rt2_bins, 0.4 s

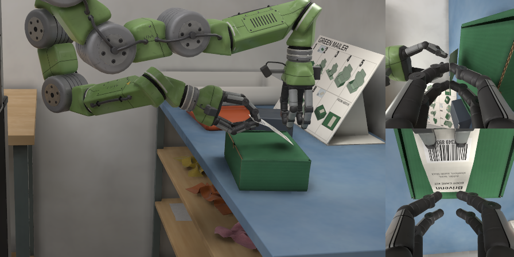R 632 -18 141, 3 0 -100, 4 100 0, 24, tips 18 -21 147, 18 20 147, -18 19 146, -18 -20 146. L 529 -17 145, 96 -3 -28, -28 1 -96, 0, tips 19 5 145, 18 -5 145, -18 -4 145, -18 5 145. Base. Camera 162 -1470 531, 15 95 -27, 99 -14 5

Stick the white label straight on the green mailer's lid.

0 128 128 124 128 128 128 204 128 128 128 128 128 128 128 128 128 128 128 128 133 128 115 127 143 128 255 128 128 128 128 128 128 128 128 128 128 128 128 128 128 128
